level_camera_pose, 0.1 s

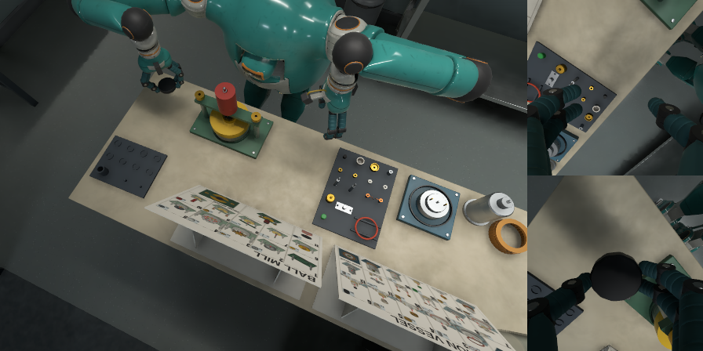R -305 785 587, -1 100 0, 90 1 43, 47, tips 0 -32 145, 12 33 146, -12 31 147. L 164 675 400, 0 100 0, -19 0 98, 73, tips 0 46 145, 12 -45 146, -12 -45 146. Base. Camera 917, 0 94 34, 100 0 0
R424696397499600500590501543047t500500500i500500500m500500500 L541669350500600500481500598073t500500500i500500500m500500500 B500500500

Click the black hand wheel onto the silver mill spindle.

R425688393499600500591501542033t500525492i500480495m500481495 L541669350500600500481500598074t500501500m500499500
